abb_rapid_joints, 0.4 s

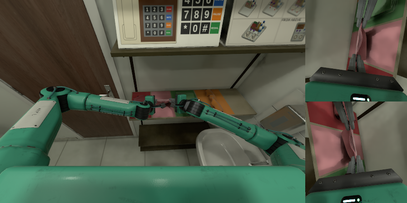R joints 37 48 -60 122 18 -50 -29, 587 -129 1094, 73 41 -55, 59 3 81, 5. L joints 74 27 -104 116 8 -67 14, 582 -19 1092, 77 -33 -55, -59 -3 -81, 4. Torso joints 840. Base. Head 0 50. Camera 134 -1 1626, 64 0 -77, 0 -100 0
T_ROB_R: MoveAbsJ [37.3,48.0,-60.1,122.1,18.4,-50.3,-29.1], vmax, fine, tool0;
T_ROB_R: g_MoveTo 4.8;
T_ROB_L: MoveAbsJ [73.7,26.6,-103.8,115.8,8.3,-66.9,14.4], vmax, fine, tool0;
T_ROB_L: g_MoveTo 4.3;
Set_torso [839.7];
Set_base [0.0,0.0,0.0];
Set_head [0.0,50.0];

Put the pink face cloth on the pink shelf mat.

T_ROB_R: MoveAbsJ [28.0,48.6,-59.8,123.2,5.8,-46.3,-25.2], vmax, fine, tool0;
T_ROB_R: g_MoveTo 1.5;
T_ROB_L: MoveAbsJ [68.3,25.5,-107.7,116.5,-1.9,-70.1,18.6], vmax, fine, tool0;
T_ROB_L: g_MoveTo 0.0;
Set_torso [838.6];
Set_base [0.1,0.0,0.0];
